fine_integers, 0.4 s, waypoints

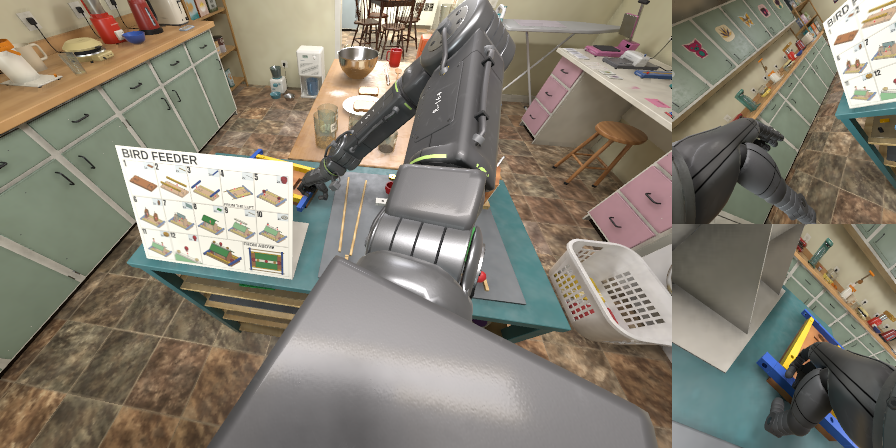R 400 -464 52, -1 0 -100, 98 22 -1, 18, tips 14 18 91, 14 61 91, 5 37 62, -8 34 56, -18 33 50. L 532 171 192, 25 -6 -97, -93 25 -26, 81, tips 13 10 103, 18 -89 104, 3 -90 105, -11 -90 102, -24 -88 86. Base. Head -60 52. Camera 90 -66 560, 31 -53 -79, -87 -50 0
39985,-46433,5246,-19596,-24497,58,1752,1404,1844,9061,1380,6051,9142,538,3661,6196,-790,3385,5556,-1795,3295,4982,53195,17118,19206,-18045,23516,-3066,8060,1265,1035,10330,1774,-8905,10425,335,-8955,10524,-1054,-9010,10211,-2367,-8788,8574,0,0,0,-10458,9072

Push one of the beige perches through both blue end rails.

43132,-43571,5100,-20375,-23873,21,1731,1407,1827,9062,1366,6054,9137,535,3670,6190,-790,3387,5565,-1778,3296,5055,53234,17153,19174,-18036,23518,-3083,8060,1265,1035,10330,1774,-8905,10425,335,-8955,10524,-1054,-9010,10211,-2367,-8788,8574,21,4,0,-10442,9069
